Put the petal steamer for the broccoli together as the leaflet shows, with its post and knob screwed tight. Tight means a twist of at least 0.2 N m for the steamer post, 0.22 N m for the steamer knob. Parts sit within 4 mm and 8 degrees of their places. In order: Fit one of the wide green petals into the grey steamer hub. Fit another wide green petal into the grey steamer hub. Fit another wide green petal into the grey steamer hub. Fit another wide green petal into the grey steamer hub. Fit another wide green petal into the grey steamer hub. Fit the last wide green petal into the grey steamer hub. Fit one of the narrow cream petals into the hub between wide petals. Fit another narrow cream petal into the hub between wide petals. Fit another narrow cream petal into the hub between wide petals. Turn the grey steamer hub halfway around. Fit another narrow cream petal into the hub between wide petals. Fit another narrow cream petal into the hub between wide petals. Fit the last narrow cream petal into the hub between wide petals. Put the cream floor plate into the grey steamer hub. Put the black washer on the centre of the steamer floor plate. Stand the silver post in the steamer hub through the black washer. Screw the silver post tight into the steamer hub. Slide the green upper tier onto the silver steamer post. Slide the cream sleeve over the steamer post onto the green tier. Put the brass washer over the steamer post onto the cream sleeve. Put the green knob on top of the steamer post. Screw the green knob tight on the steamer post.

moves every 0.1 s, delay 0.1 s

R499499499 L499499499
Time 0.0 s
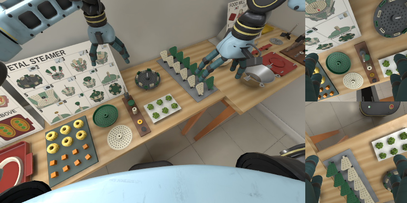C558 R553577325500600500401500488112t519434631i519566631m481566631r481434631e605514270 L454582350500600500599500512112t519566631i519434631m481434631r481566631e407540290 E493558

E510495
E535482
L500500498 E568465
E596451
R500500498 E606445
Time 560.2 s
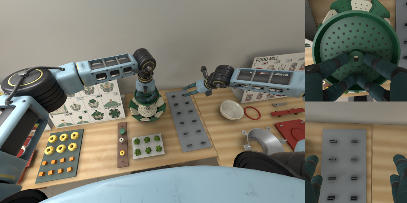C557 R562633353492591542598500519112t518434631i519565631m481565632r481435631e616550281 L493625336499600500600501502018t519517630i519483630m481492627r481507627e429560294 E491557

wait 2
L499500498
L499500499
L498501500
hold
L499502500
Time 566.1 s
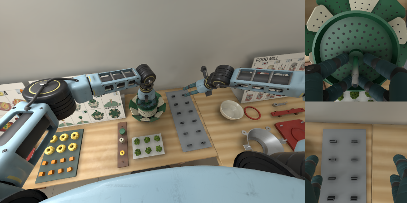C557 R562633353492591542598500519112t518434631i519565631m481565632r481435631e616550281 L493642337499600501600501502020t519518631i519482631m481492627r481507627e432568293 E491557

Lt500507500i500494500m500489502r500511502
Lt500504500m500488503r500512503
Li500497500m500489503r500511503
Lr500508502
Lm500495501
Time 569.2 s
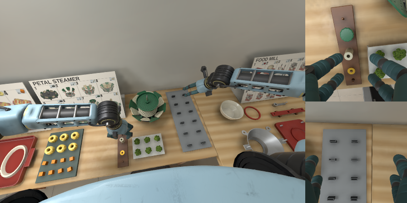C557 R562633354492591542598500519112t518434631i519565631m481565632r481435631e616551282 L462647294500600500600500503040t519528631i519472631m481472631r481528631e393567274 E491557

L489525482
L492519486
L494511492
hold
hold
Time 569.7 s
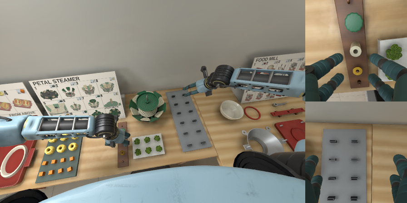C557 R562633354492591542598500519112t518434631i519565631m481565632r481435631e616551282 L458656288500600500600500503040t519528631i519472631m481472631r481528631e391571269 E491557

hold
L500500499
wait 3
L500500499
hold
hold
L500504499t500499500i500502500m500503500r500498500
L499508500t500495500i500508499m500508499r500492499
L499514500t500499500i500502500m500502500r500498500
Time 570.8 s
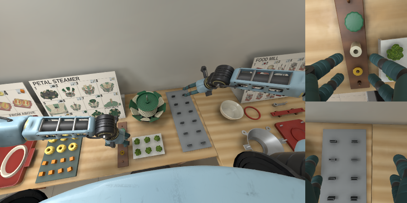C557 R562633354492591542598500519112t518434631i519565631m481565632r481435631e616551282 L458657288500600500600500503039t519528631i519473631m481473631r481527631e391571269 E491557

L499517500t500495500i500507499m500507499r500493499
L500517499t500499500i500501500m500502500r500499500
L499514499500500500500t500495499i500506499m500507499r500493499
L500510499t500500501i500498501m500498501r500502501
L500507499
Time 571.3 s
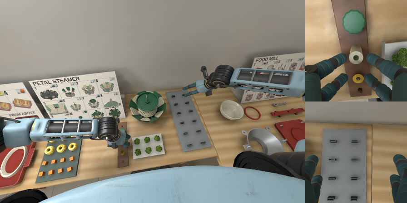C557 R562633354492591542598500519112t518434631i519565631m481565632r481435631e616551282 L458663288500600500600500503027t519522630i519479630m481480630r481521630e392574269 E491557

L500504499t500502501m500496501
Lt500501500
Lr500501500
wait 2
Lt500494500i500505500m500506500r500495500
hold
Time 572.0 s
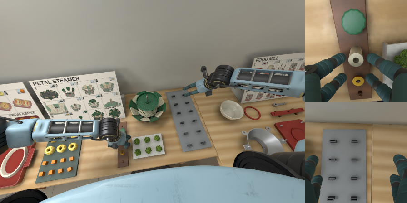C557 R562633354492591542598500519112t518434631i519565631m481565632r481435631e616551282 L458664288500600500600500503031t519524631i519476631m481476631r481524631e393575269 E491557

Li500505500r500495500
Lt500494500i500505500m500506500r500495500
Li500505500r500495500
Lt500497499i500504499m500504499r500496499
Lt500495498i500509497m500508497r500492497
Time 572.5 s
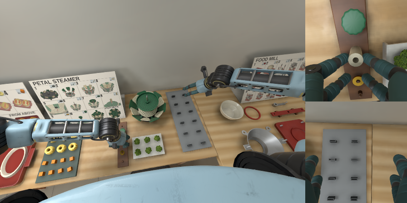C557 R562633354492591542598500519112t518434631i519565631m481565632r481435631e616551282 L458664288500600500600500503018t519516632i519482632m481485631r481517631e393575269 E491557

Lt500493497i500512495m500510496r500490496
Lm500509496
Lt500492497i500512495m500507497r500493497
Li500512496r500497499
Lm500503499
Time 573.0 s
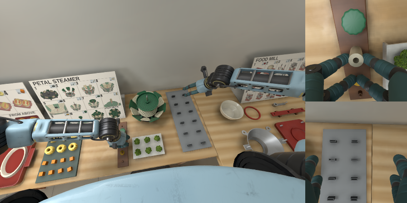C557 R562633354492591542598500519112t518434631i519565631m481565632r481435631e616551282 L458664288500600500600500503016t519515631i519484631m481494628r481507628e393575269 E491557

hold
hold
L499496499
L499491499
L500486499e497491502
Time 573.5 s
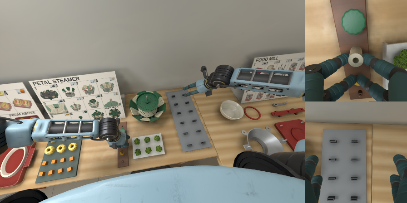C557 R562633354492591542598500519112t518434631i519565631m481565632r481435631e616551282 L458664288500600500600500503016t519515631i519483631m481494628r481508628e393575269 E491557

L501482499
L501477499
L500471500
L502466504
L505461508
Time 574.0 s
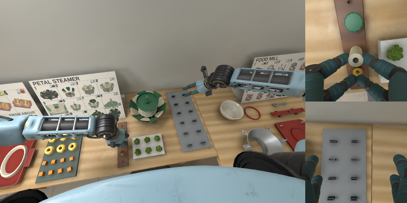C557 R562633354492591542598500519112t518434631i519565631m481565632r481435631e616550282 L459654289500600500600500503016t519515631i519483631m481494628r481508628e390570269 E491557

L508460512
L509460514
L511461517
L514462518
L516464521
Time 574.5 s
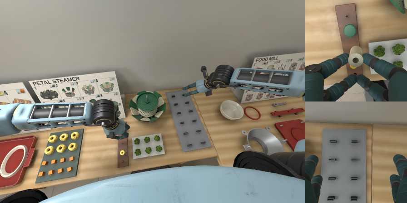C557 R562633354492591542598500519112t518434631i519565631m481565632r481435631e616551282 L462639294500600500600500503016t519515631i519483631m481494628r481508628e391565272 E491557

L517466523
L518469525
L519471526e520486520
L520473528
L521476529
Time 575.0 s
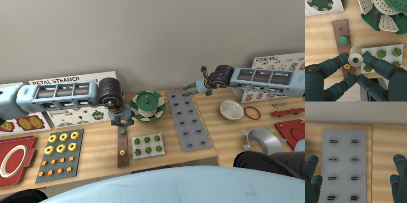C557 R562633354492591542598500519112t518434631i519565631m481565632r481435631e616550282 L469626304499600499600501503016t519515631i519483631m481494628r481508628e397560279 E491557

L522479530
L524482531
L524484533
L525487534
L526492536
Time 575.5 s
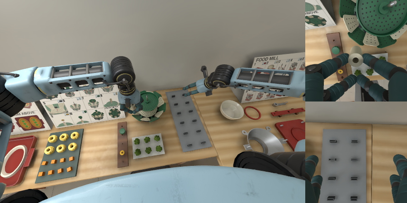C557 R562633354492591542598500519112t518434631i519565631m481565632r481435631e616550281 L479618318499600499600501503016t519515631i519483631m481494628r481508628e408556287 E491557

L527497536
L525501532
L522503528
L517503523
L514502519
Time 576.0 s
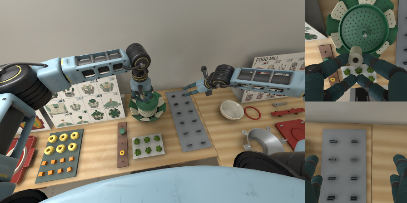C557 R562633353492591542598500519112t518434631i519565631m481565632r481435631e616550281 L489617331499600499600501503016t519515631i519483631m481494628r481508628e422556293 E491557

L510502514
L508502510
hold
hold
hold
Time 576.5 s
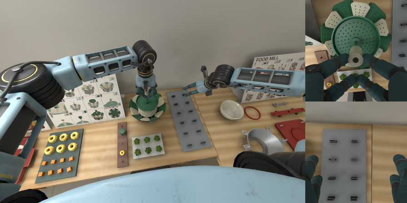C557 R562633353492591542598500519112t518434631i519565631m481565632r481435631e616550281 L493618337499600499600501503016t519515631i519483631m481494628r481508628e429556295 E491557

hold
L499499499
hold
L499500499
L498501499499500501500
L498503499
L497503499
L497503499
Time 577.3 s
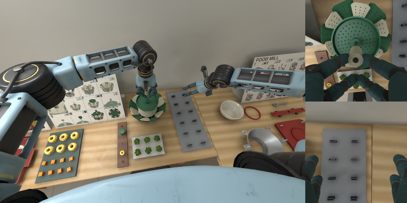C557 R562633353492591542598500519112t518434631i519565631m481565632r481435631e616550281 L493618337499600499600501503016t519515631i519483631m481494628r481508628e430556295 E491557

hold
hold
L499500499
hold
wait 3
L499499498
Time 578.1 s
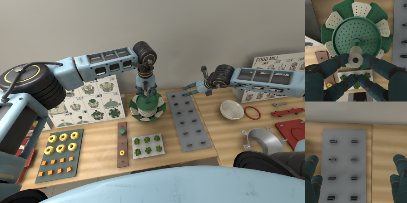C557 R562633353492591542598500519112t518434631i519565631m481565632r481435631e616550281 L493619337499600499600501503016t519515631i519483631m481494628r481508628e430557295 E491557

L498499498
hold
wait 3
Lt500493498i500513495
L500500499
L500501499
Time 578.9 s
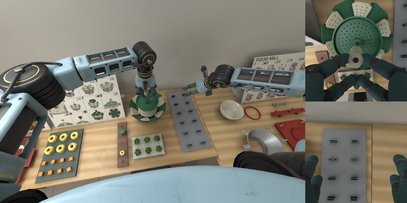C557 R562633353492591542598500519112t518434631i519565631m481565632r481435631e616550281 L493619337499600499600501503016t519515631i519483631m481494628r481508628e430557295 E491557

L499503499
L499503499
L499503499
L500502498
L500503498
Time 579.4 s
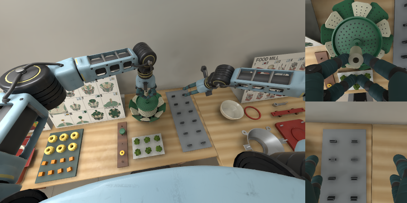C557 R562633353492591542598500519112t518434631i519565631m481565632r481435631e616550281 L493620337499600499600501503016t519515631i519484631m481494628r481508628e430557295 E491557

L499503498
L499504499
L499504499
L499504499
L499505498
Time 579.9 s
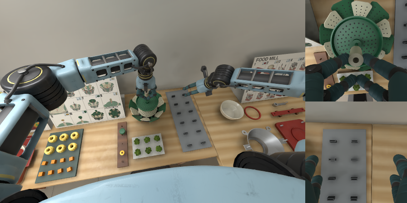C557 R562633353492591542598500519112t518434631i519565631m481565632r481435631e616550281 L493622337499600499600501503016t519515631i519484631m481494628r481508628e430558295 E491557

L499505498
L499505498
L499505499
L499505499
L499506499
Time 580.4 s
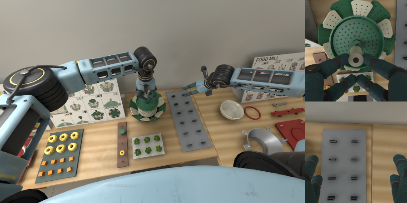C557 R562633353492591542598500519112t518434631i519565631m481565632r481435631e616550281 L493624337499600499600501503016t519515631i519484631m481494628r481508628e430559295 E491557

L499506499
L499507498
L499507498
L499507498
L499507498
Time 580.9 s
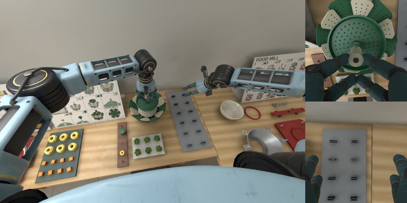C557 R562633353492591542598500519112t518434631i519565631m481565632r481435631e616550281 L493627337499600499600501503016t519515631i519484631m481494628r481508628e431561295 E491557

L499507498
L499508498
L500508499
L500508499
L499507499
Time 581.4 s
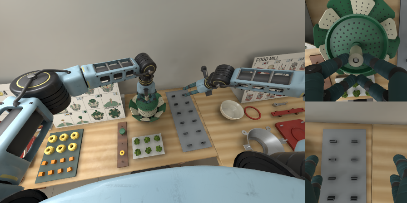C557 R562633353492591542598500519112t518434631i519565631m481565632r481435631e616550281 L493631337499600499600501503016t519515631i519484631m481494628r481508628e431562294 E491557

L499505499
L499503499
L499502499
L499502498
L498503499
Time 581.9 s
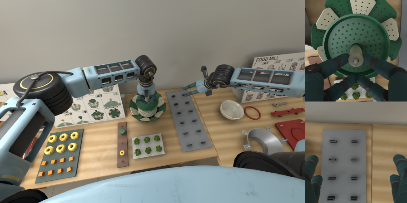C557 R562633353492591542598500519112t518434631i519565631m481565632r481435631e616550281 L493633337499600499600501503016t519515631i519484631m481494628r481508628e432563294 E491557

hold
L498503499
L499499499
L499499499
hold
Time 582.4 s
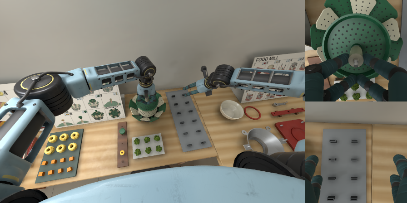C557 R562633353492591542598500519112t518434631i519565631m481565632r481435631e616550282 L493634337499600499600501503015t519515631i519484631m481494628r481508628e432563294 E491557

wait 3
Lt500494498i500510496m500502499
Lt500498499i500504499m500501500r500499500
Lt500501500i500499500m500499500r500501500
Lt500503500i500497500m500497500r500503500
Lt500505500i500495500m500495500r500505500
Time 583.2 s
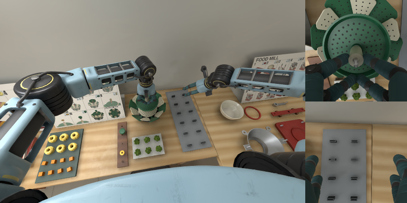C557 R562633353492591542598500519112t518434631i519565631m481565632r481435631e616550281 L493633337499600499600501503017t519516631i519483631m481494628r481508628e432563294 E491557

Lt500511500i500489500m500485502r500514502
Lt500509500i500491500m500484502r500514502
Lt500505500i500495500m500486502r500513502
Lt500501500m500491502
hold
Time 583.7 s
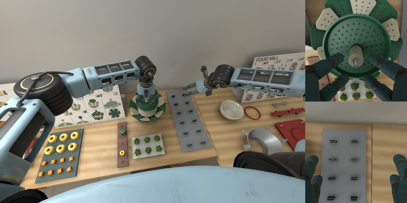C557 R562633353492591542598500519112t518434631i519565631m481565632r481435631e616550281 L493633337499600499600501503037t519527631i519473631m481479630r481522630e432563294 E491557

hold
Lr500502501
Lm500499500
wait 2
L499493498
L499487497
L498478494
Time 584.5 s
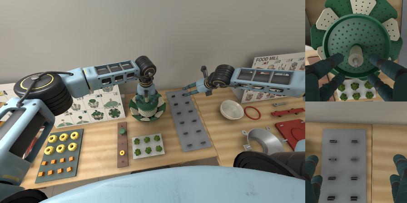C557 R562633353492591542598500519112t518434631i519565631m481565632r481435631e616550281 L493633337499600499600501503037t519526631i519473631m481474631r481527631e432563294 E491557

L496473488
L489476476500501500500
L482484463500503500500
L475494453500507501500
L472501449499511500500
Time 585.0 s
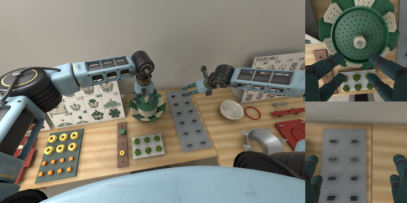C557 R562633353492591542598500519112t518434631i519565631m481565632r481435631e616550281 L490624331499600499600501502037t519526631i519473631m481474631r481527631e424559293 E491557

L471508450499517500500
L472514453499520500500
L474518458499523500500
L476520462499524500500
L478521466499524500500
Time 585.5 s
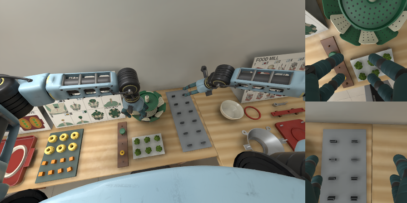C557 R562633354492591542598500519112t518434631i519565631m481565632r481435631e616550281 L480628312499600500598501480037t519526631i519473631m481474631r481527631e409559288 E491557

L479522468499524500500
L480523471499524500500
L481524472499524500500
L481526472499524500500
L480529471500523500500
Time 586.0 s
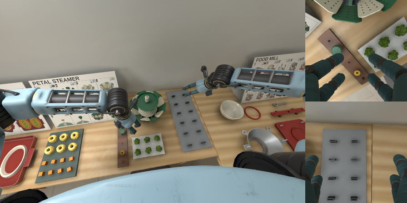C557 R562633354492591542598500519112t518434631i519565631m481565632r481435631e616550281 L471637300499600500585501448037t519526631i519473631m481474631r481527631e400562282 E491557

L479533470500523500500
L478537468500522500500
L477539465500518500500
L477538462500514500500
L479534463
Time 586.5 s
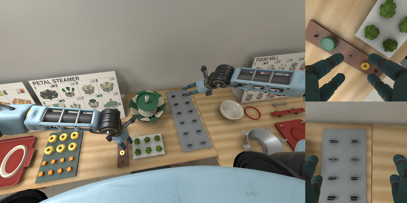C557 R562633354492591542598500519112t518434631i519565631m481565632r481435631e616550282 L463651288499600500565501424037t519526631i519473631m481474631r481527631e394566275 E491557

L482528467
L487521474
L491515481
L495509488
L497504494
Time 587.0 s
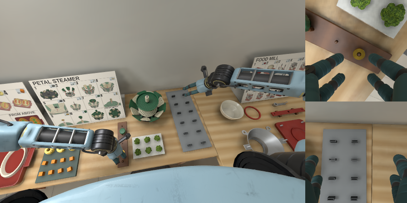C557 R562633354492591542598500519112t518434631i519565631m481565632r481435631e616550282 L457662276499600500559501419037t519526631i519473631m481474631r481527631e390571268 E491557

hold
hold
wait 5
L501503500t500498499i500503499m500504499r500496499
L501507500t500494499i500509498m500509498r500491498
L501511500t500498500i500503500m500503500r500497500
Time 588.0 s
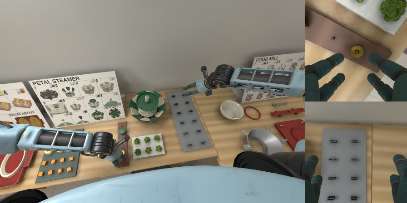C557 R562633354492591542598500519112t518434631i519565631m481565632r481435631e616550282 L456663275499600500559501420035t519526631i519474631m481475631r481526631e390572268 E491557

L500513500t500496500i500507499m500506499r500493499
L500512499t500502501i500497501m500496501r500503501e505504504
L501510499
L501507499m500496501
L501505500
